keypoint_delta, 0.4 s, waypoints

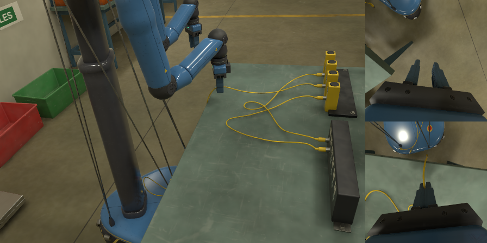R 90 673 1231, 0 100 0, 0 0 100, 3. L -2 645 1682, 0 100 1, -45 -1 89, 32. Base. Camera 1530, -6 55 83, 99 10 0

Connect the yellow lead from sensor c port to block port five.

R538471432500500502500500493 L500500500 B500500500
